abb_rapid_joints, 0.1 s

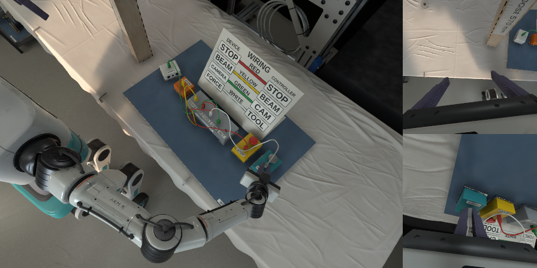R joints 44 90 -77 61 -21 33 107, 460 -708 87, 71 3 -70, -4 100 0, 13. L joints 115 72 -80 116 -79 105 -134, 407 337 365, 29 0 -96, 0 -100 0, 128. Torso joints 314. Base. Camera 153 -604 976, 30 20 -93, 56 -83 0
T_ROB_R: MoveAbsJ [43.5,89.9,-77.0,60.6,-20.9,32.5,106.7], vmax, fine, tool0;
T_ROB_R: g_MoveTo 12.7;
T_ROB_L: MoveAbsJ [115.3,72.1,-79.5,116.5,-79.3,105.2,-133.9], vmax, fine, tool0;
T_ROB_L: g_MoveTo 128.0;
Set_torso [313.8];
Set_base [0.0,0.0,0.0];

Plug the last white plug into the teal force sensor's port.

T_ROB_R: MoveAbsJ [42.7,87.9,-77.5,58.5,-19.7,32.7,105.2], vmax, fine, tool0;
T_ROB_R: g_MoveTo 0.0;
T_ROB_L: MoveAbsJ [115.3,71.6,-79.6,116.3,-79.3,105.3,-133.7], vmax, fine, tool0;
Set_base [-0.1,0.0,0.0];
